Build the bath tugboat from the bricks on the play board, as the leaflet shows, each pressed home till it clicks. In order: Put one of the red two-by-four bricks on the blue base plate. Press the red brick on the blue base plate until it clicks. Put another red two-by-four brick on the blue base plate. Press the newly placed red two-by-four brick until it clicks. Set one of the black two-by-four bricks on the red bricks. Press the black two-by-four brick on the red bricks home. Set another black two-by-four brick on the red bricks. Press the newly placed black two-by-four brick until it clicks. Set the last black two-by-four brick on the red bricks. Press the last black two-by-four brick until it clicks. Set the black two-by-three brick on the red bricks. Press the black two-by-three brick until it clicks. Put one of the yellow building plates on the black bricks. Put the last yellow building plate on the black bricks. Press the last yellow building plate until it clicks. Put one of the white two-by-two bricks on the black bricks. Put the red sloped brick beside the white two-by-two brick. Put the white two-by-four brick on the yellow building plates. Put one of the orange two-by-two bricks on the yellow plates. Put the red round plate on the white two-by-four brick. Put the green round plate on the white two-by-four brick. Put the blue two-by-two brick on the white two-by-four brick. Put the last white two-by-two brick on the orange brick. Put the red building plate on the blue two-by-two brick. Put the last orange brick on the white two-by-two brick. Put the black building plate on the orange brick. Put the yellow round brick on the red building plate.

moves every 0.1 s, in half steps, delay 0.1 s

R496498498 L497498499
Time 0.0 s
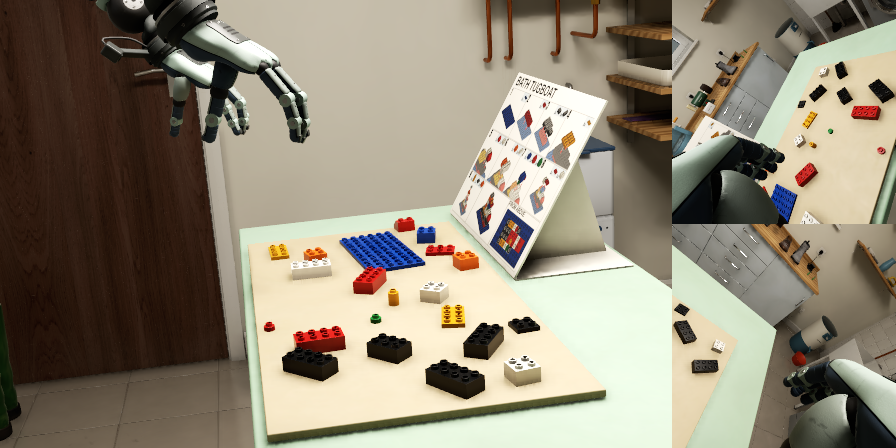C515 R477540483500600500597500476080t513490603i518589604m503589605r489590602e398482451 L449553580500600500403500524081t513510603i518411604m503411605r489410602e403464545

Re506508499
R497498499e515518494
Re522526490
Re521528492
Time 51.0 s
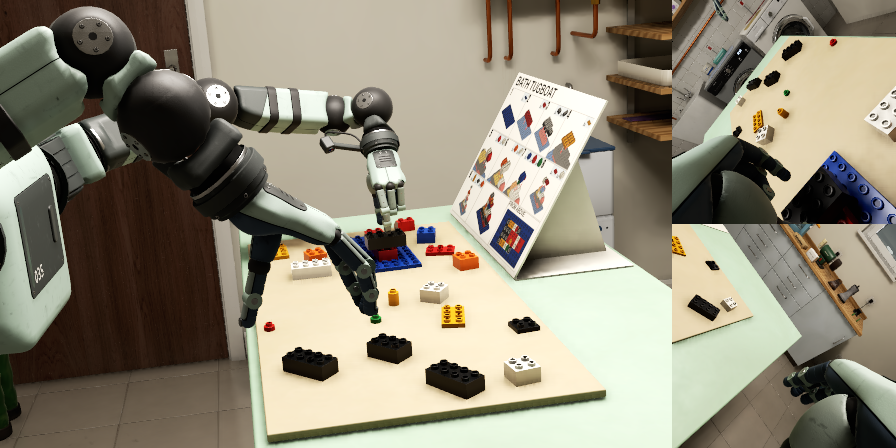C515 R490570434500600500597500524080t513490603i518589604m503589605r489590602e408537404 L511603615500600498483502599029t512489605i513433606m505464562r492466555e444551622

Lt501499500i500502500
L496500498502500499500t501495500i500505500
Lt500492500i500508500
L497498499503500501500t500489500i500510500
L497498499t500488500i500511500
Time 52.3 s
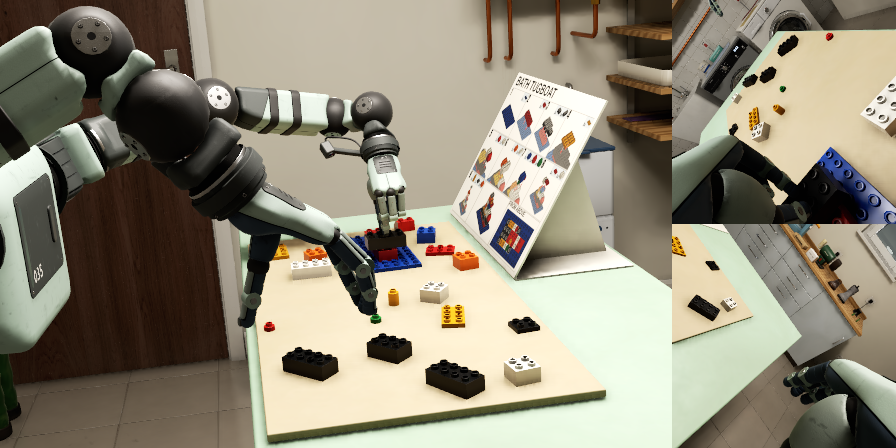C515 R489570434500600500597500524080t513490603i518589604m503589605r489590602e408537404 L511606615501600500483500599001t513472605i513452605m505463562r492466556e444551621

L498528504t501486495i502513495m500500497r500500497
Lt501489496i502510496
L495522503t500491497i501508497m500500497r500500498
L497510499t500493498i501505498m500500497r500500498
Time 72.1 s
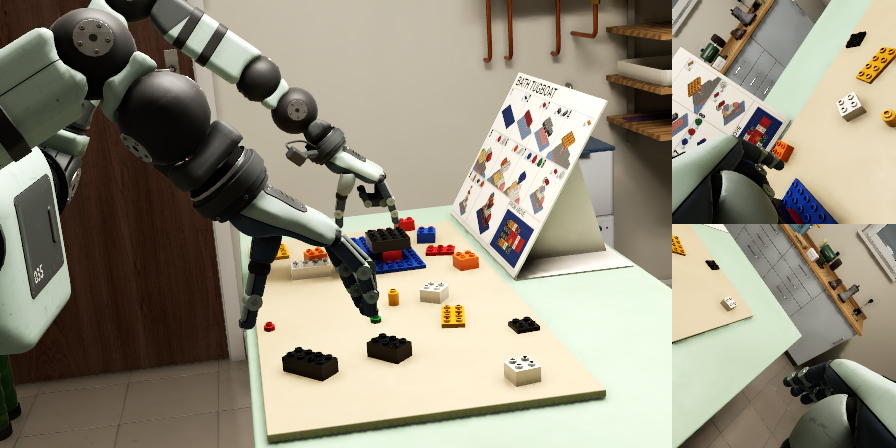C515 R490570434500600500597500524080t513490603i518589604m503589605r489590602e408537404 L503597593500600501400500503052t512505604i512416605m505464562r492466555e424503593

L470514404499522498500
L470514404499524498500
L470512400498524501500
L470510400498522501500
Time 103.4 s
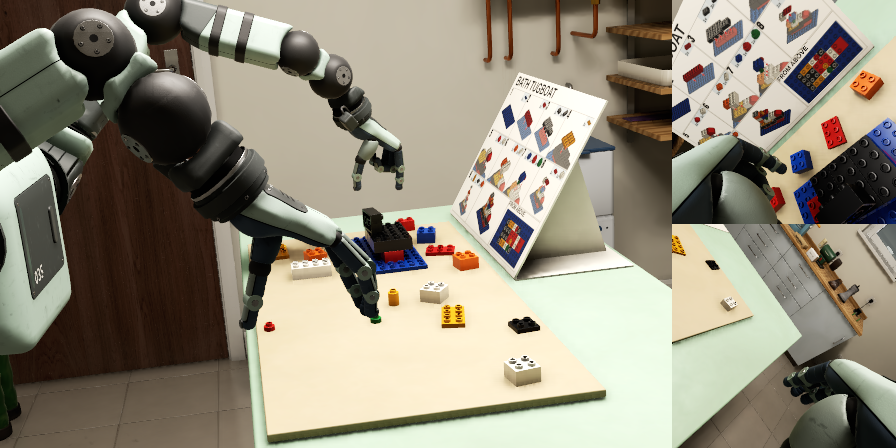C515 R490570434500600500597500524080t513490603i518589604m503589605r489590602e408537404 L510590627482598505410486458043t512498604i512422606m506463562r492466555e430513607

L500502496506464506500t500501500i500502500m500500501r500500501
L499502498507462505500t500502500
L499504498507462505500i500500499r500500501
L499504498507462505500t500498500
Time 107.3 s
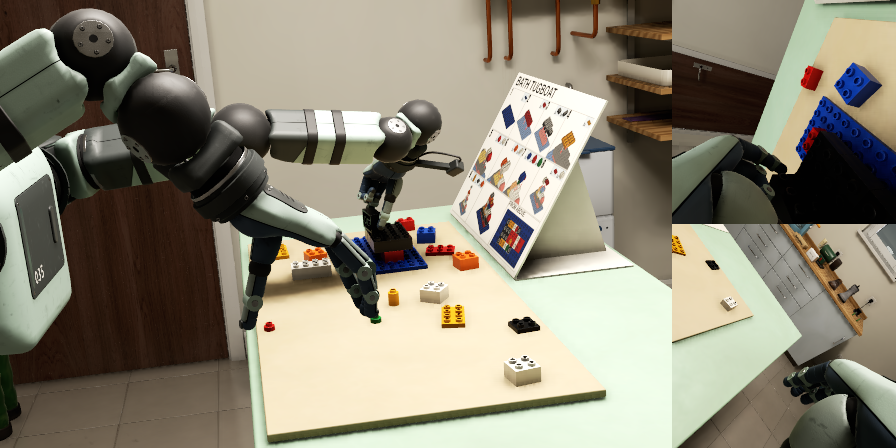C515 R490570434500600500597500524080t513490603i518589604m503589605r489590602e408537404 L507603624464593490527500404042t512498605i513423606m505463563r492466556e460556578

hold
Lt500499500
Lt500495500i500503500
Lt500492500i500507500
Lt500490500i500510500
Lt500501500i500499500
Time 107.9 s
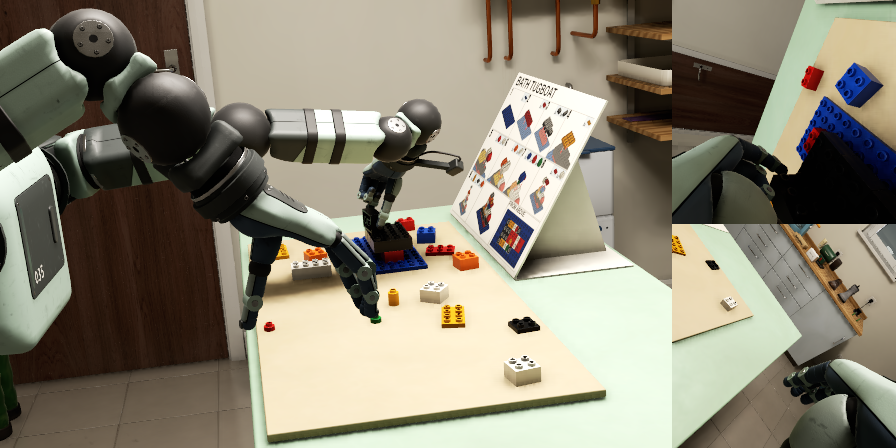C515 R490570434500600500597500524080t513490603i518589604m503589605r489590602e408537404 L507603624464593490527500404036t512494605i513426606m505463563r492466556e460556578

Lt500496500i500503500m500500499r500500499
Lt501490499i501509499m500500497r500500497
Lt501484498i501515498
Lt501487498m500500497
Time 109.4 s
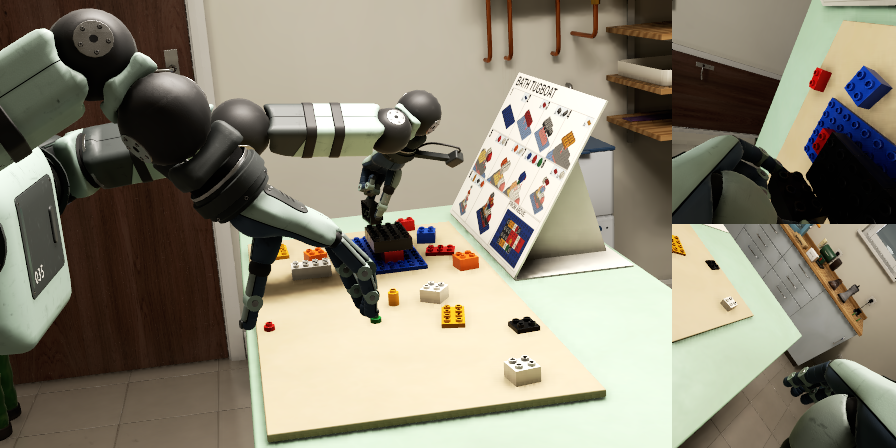C515 R490570434500600500597500524080t513490603i518589604m503589605r489590602e408537404 L507597624464593489528500404027t513488605i513433605m505463553r492466548e460552578

hold
Lr500499499
hold
L497500499499500498500
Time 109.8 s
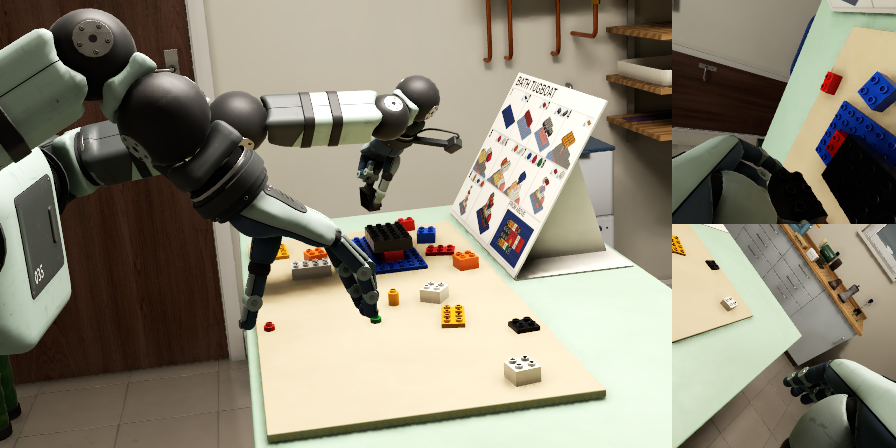C515 R490570434500600500597500524080t513490603i518589604m503589605r489590602e408537404 L507594624464593490528500404028t513488605i513433605m505462553r492465548e459552578

L494498485499504487500
L487498470498508473500
L483498459502508467500
L479500456502510467500
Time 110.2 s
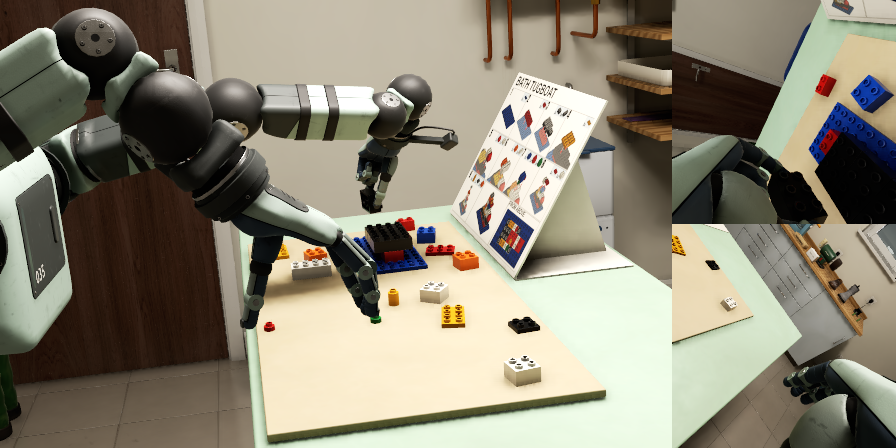C515 R490570434500600500597500524080t513490603i518589604m503589605r489590602e408537404 L507594621473596489525496403027t513488605i513433605m505462553r492464547e458544573

L482502457502510467500
L486500455502512467500
L487500454502512467500
L486498452501512465500
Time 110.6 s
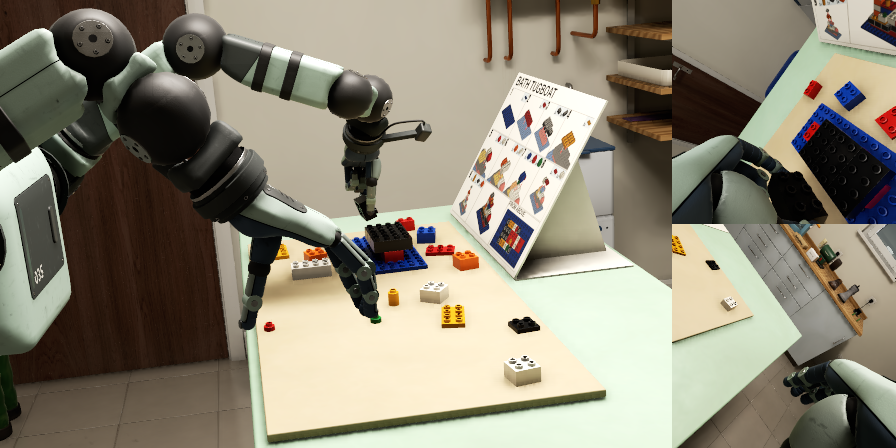C515 R490570434500600500597500524080t513490603i518589604m503589605r489590602e408537404 L504595610500600493515493401027t513488605i513433605m505462553r492464547e444518580

L485498453500512463500
L485500453500512463500
L486502455499510466500
L487502457499510466500
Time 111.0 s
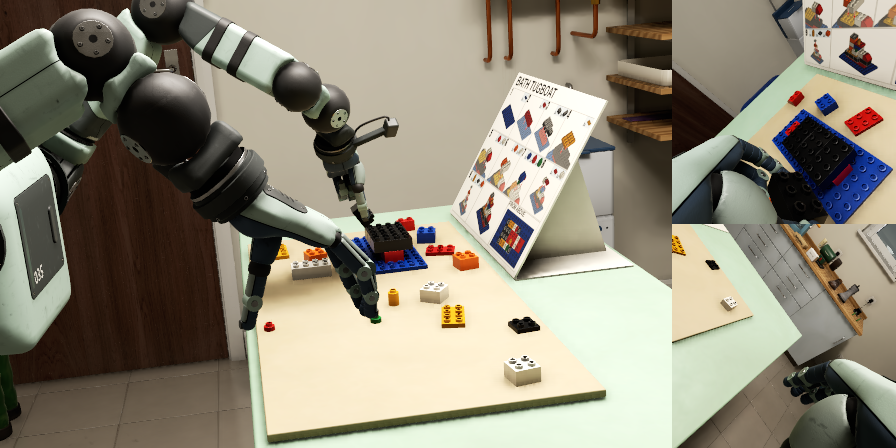C515 R490570434500600500597500524080t513490603i518589604m503589605r489590602e408537404 L502594601523597492505491401027t513488605i513433605m505462553r492464547e436510586

L487504457501510465500
L486506455501510465500t500485497
L487508457501512465500
L490512462501512465500
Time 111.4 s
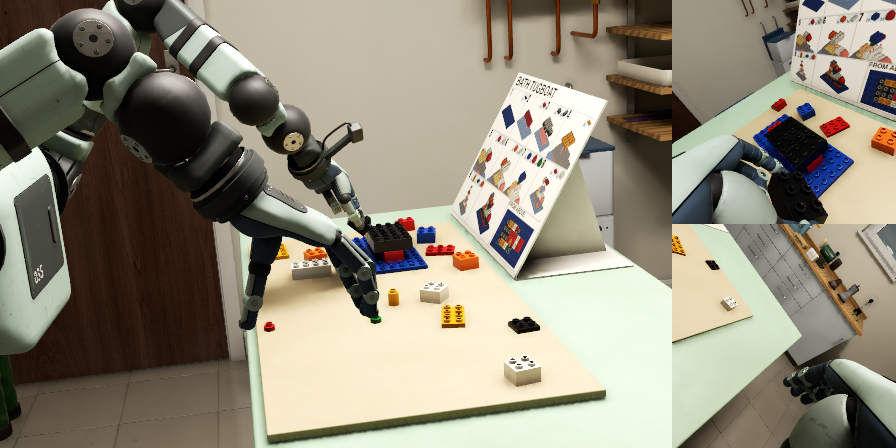C515 R490570434500600500597500524080t513490603i518589604m503589605r489590602e408537404 L501595591547588490495491401027t513488605i513433605m505462553r492464547e432507587

L490520467499510466500
L489528469499510466500
L489536474501510465500
L490542478501510465500
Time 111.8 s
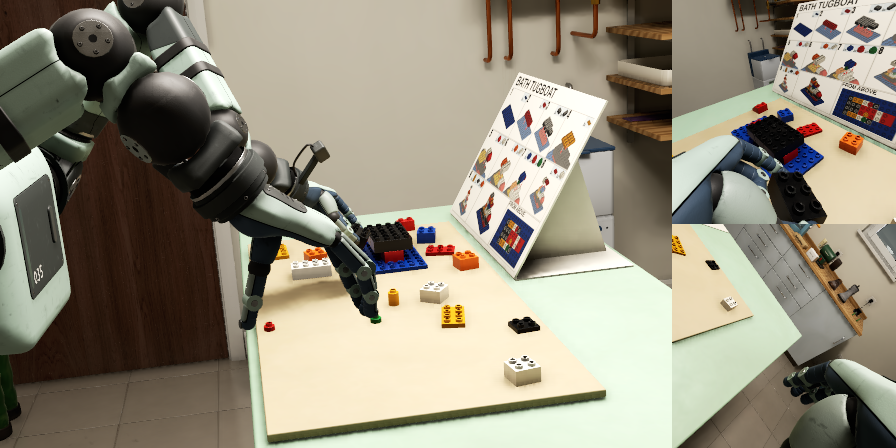C515 R490570434500600500597500524080t513490603i518589604m503589605r489590602e409537404 L499599583567573485485494401027t512487604i513433605m505462553r492464547e435509581

L492546486501510465500
L493546492499510470500
L495544496499506482500
L497536499
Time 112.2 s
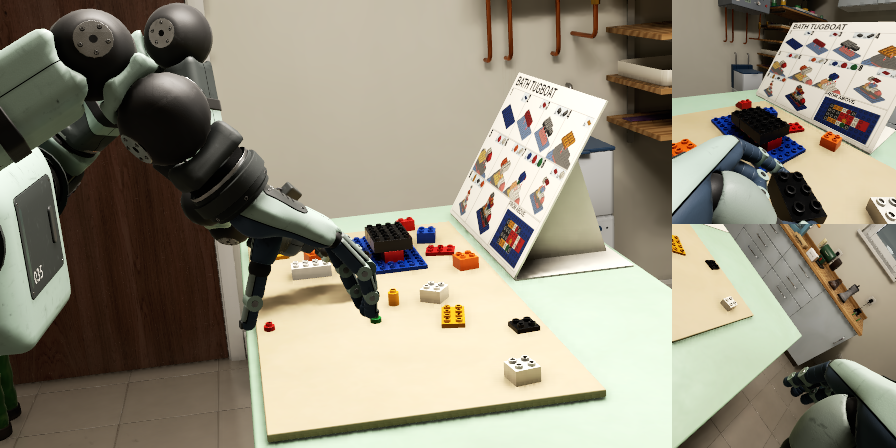C515 R490570434500600500597500524080t513490603i518589604m503589605r489590602e409537404 L499608579581555480476499403027t512487604i513433605m505462553r492464547e446522566

L497520502
hold
L498500501
hold
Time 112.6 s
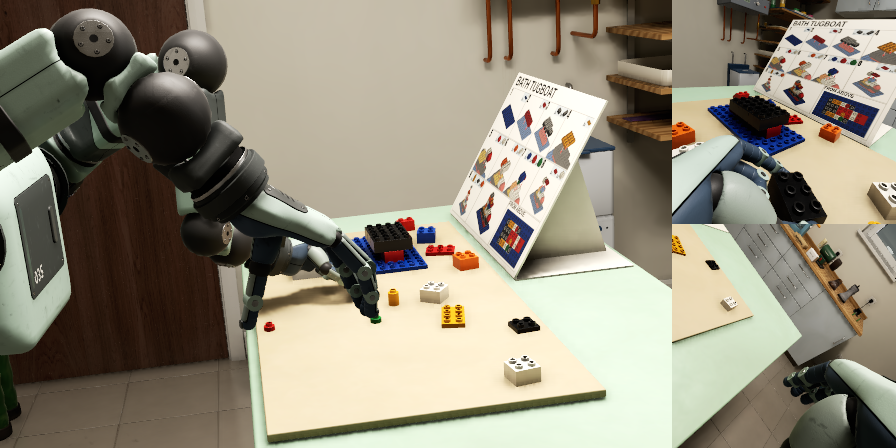C515 R490570434500600500597500524080t513490603i518589604m503589605r489590602e409537404 L498613579582553479476500403027t512487604i513433605m505462553r492464547e449528561

hold
L498506504
L498512504
L499512503
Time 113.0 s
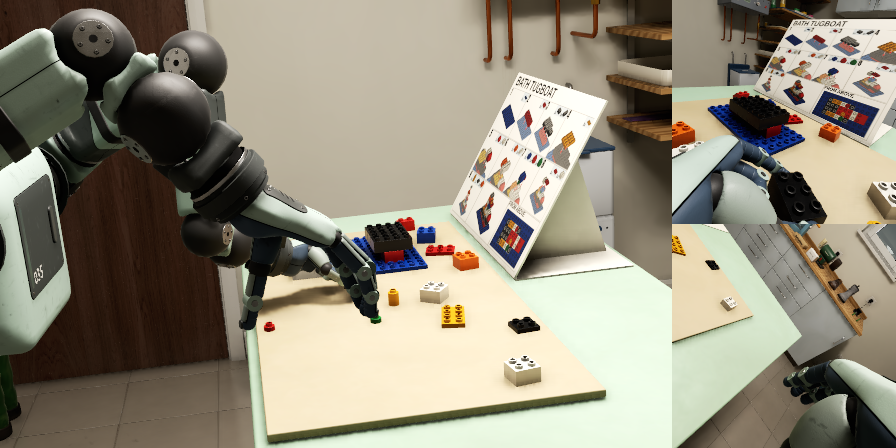C515 R490570434500600500597500524080t513490603i518589604m503589605r489590602e409537404 L498613579582553479476500403027t512487604i513433605m505462553r492464547e450529561

L498512501
L498506501
L498502501
hold
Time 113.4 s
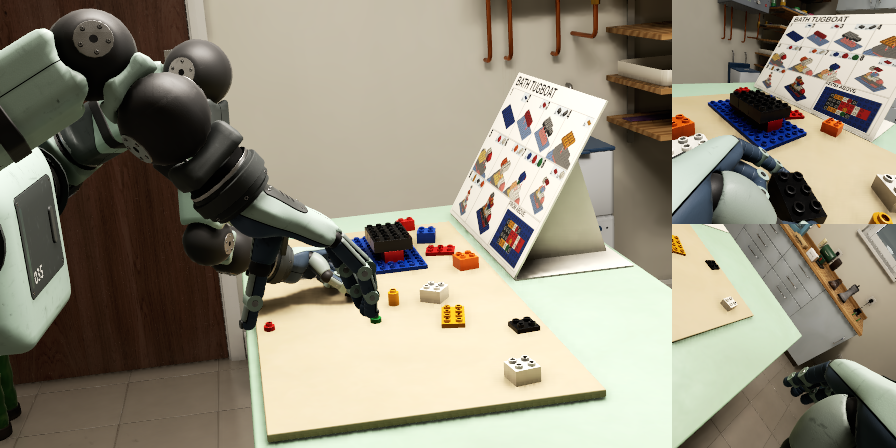C515 R490570434500600500597500524080t513490603i518589604m503589605r489590602e409537404 L499616579582553480476500403027t512487604i513433605m505462553r492464547e451532560

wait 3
Lt501492499i501507499
Lt499500500i500501500
Lt500501500i500499500
hold
Lt500501500i500499500
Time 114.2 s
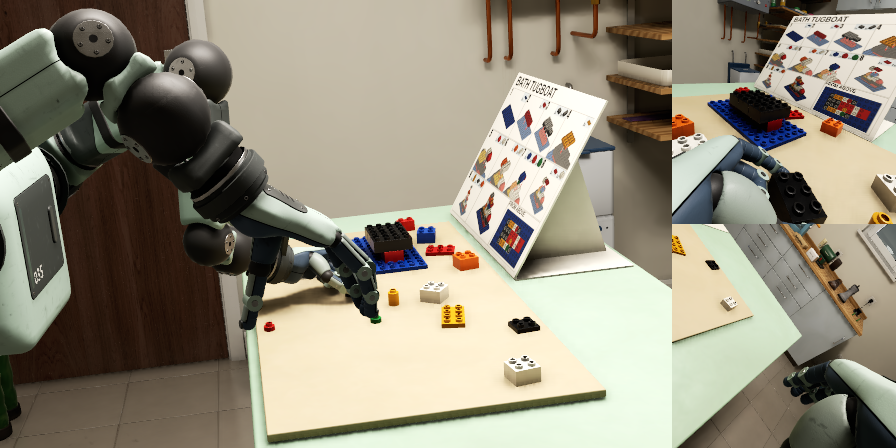C515 R490570434500600500597500524080t513490603i518589604m503589605r489590602e409537404 L499616579582553480476500403030t512489604i513431605m505462553r492464547e451532560

Li500499500
Lt500505500i500495500
Lt501507500i500494500m500501504r500501504
Lt501506500i500496500m500502506r500502505
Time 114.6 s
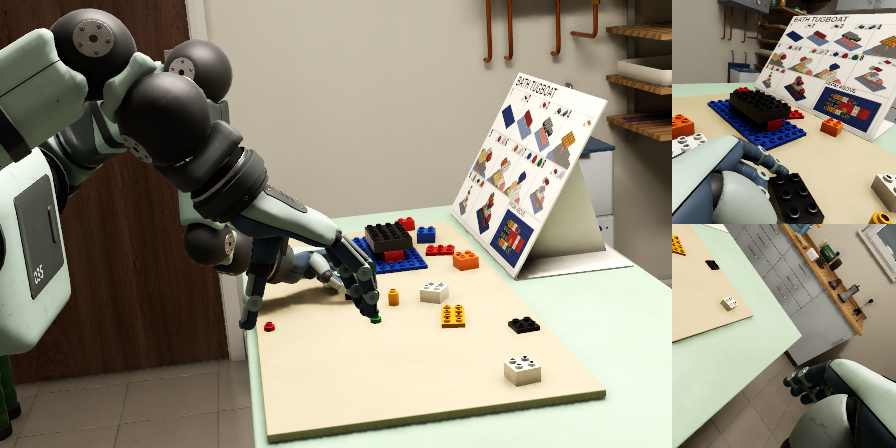C515 R490570434500600500597500524080t513490603i518589604m503589605r489590602e409537404 L499616579582553480476500403034t511492604i513428605m505462553r492464547e451532560

Lt501503500m500501507r500502506
Lm500500505r500501505
Lm500499504
L492494502
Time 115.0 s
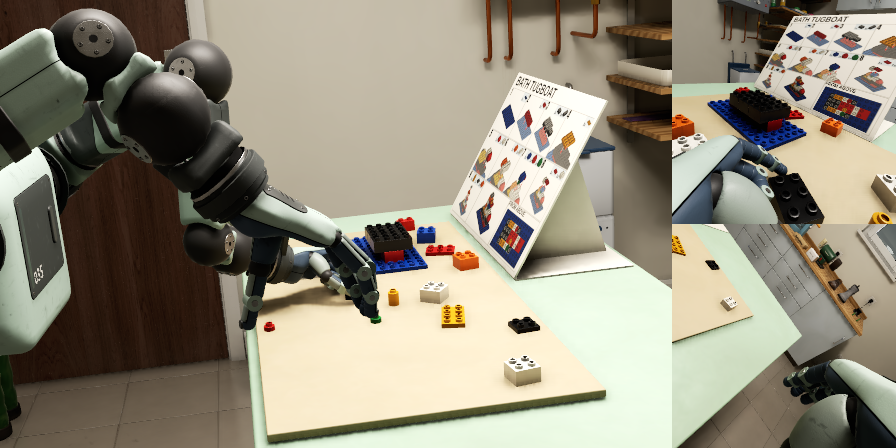C515 R490570434500600500597500524080t513490603i518589604m503589605r489590602e409537404 L499616579582553480476500403039t513496604i513425605m505464560r492466554e451532560

L480486505
L474480508503506501500
L477478509509514504500
L484482509514522508500
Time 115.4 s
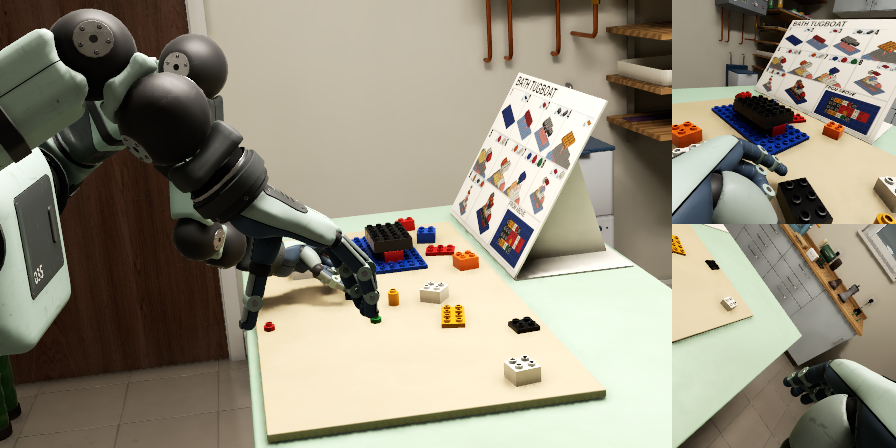C515 R490570434500600500597500524080t513490603i518589604m503589605r489590602e409537404 L495613579581554478473501404039t513496604i513425605m505463562r492466555e450530560

L491486505518526511500
L498488504520530511500
L499486505521530513500
L499486505520530514500
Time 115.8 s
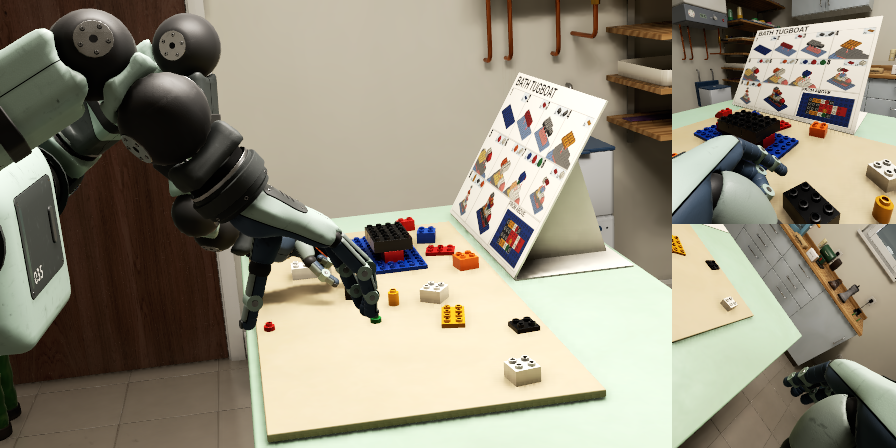C515 R490570434500600500597500524080t513490603i518589604m503589605r489590602e409537404 L494610580571564471454511412039t513496604i513425605m505463562r492466555e447523567

L498488504520530514500
L498488501520532511500
L502488499520532511500
L504488500521532513500
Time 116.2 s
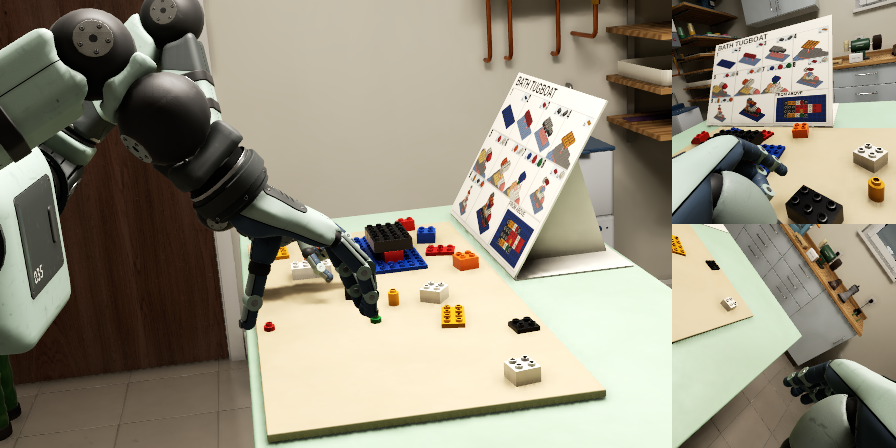C515 R490570434500600500597500524080t513490603i518589604m503589605r489590602e409537404 L493608580558575467435518426039t513496604i513425605m505463562r492466555e439514590

L505488497521534513500
L505490497521534513500
L506490499521532513500
L508492498520532511500
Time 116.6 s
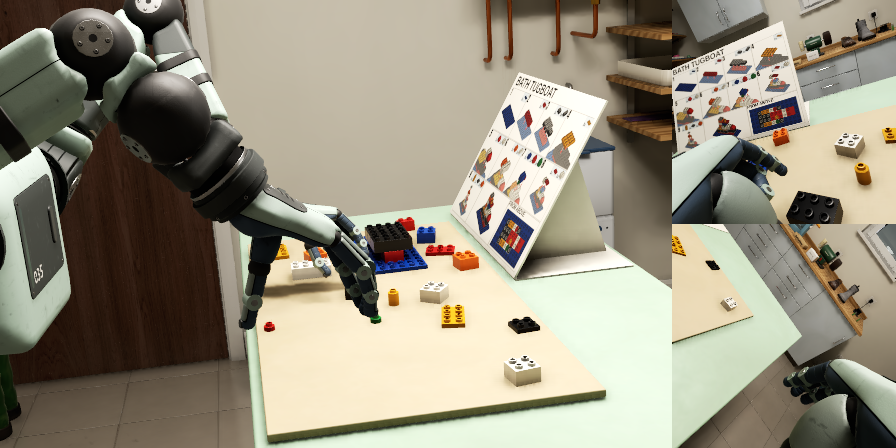C515 R490570434500600500597500524080t513490603i518589604m503589605r489590602e409537404 L495606580540586468416521450039t513496604i513425605m505463562r492466555e427512610

L508496498520532511500
L508500498521530513500
L510502497521530513500
L508504498520530511500
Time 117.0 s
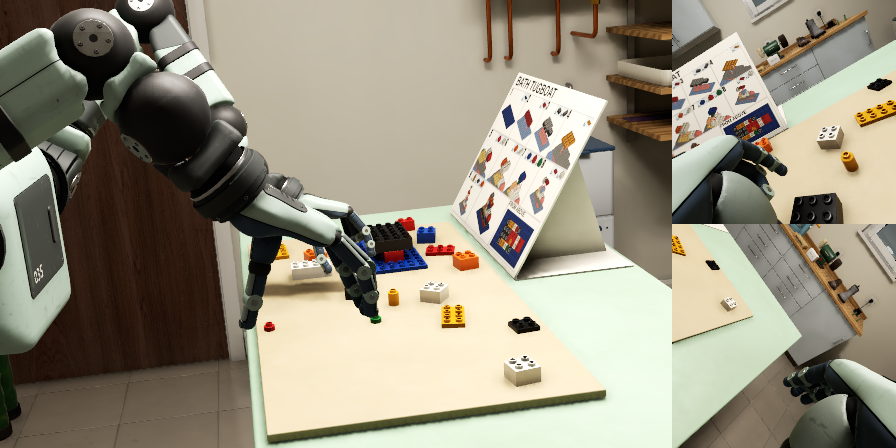C515 R490570434500600500597500524080t513490603i518589604m503589605r489590602e409537404 L496606579527593473406519470039t513496604i513425605m505463562r492466555e425512612

L506506499520530511500
L506506499520532511500
L506506499520530511500
L504506500520530511500
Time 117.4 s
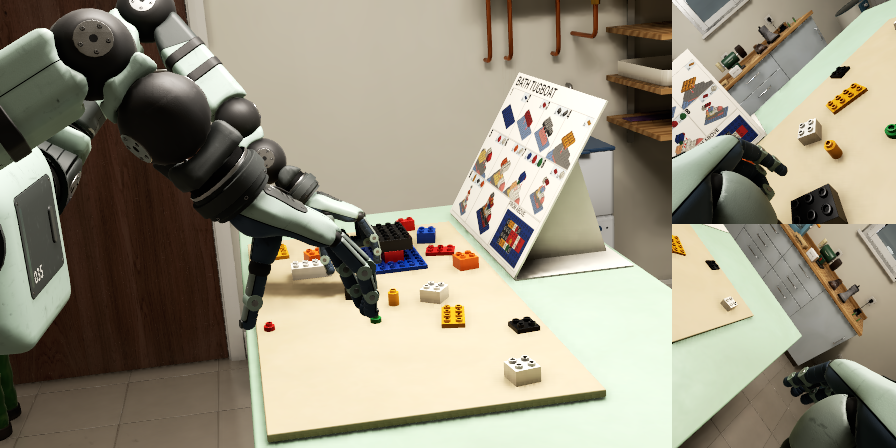C515 R490570434500600500597500524080t513490603i518589604m503589605r489590602e409537404 L498608579512598485401512498039t513496604i513425605m505463562r492466555e426512610

L505506497520530511500
L505508497519528512500
L505510497516524512500
L503508498511518507500
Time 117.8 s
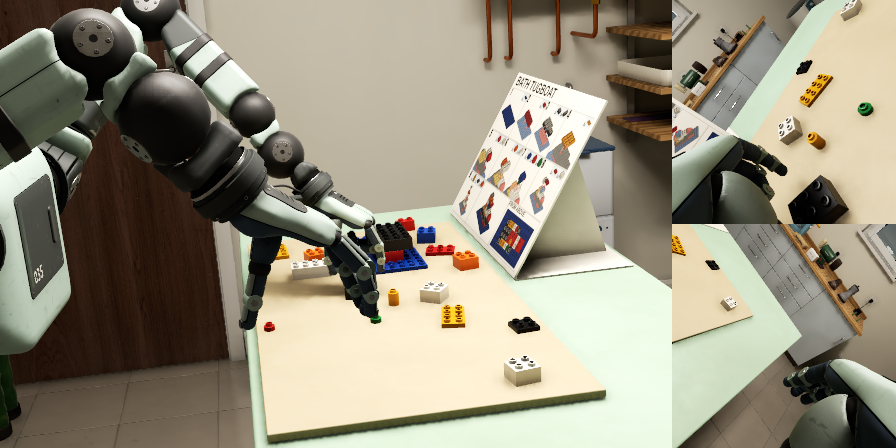C515 R490570434500600500597500524080t513490603i518589604m503589605r489590602e409537404 L499610579502600496402503518039t513496604i513425605m505463562r492466555e428511607

hold
hold
hold
L499512503t500496500i500503500
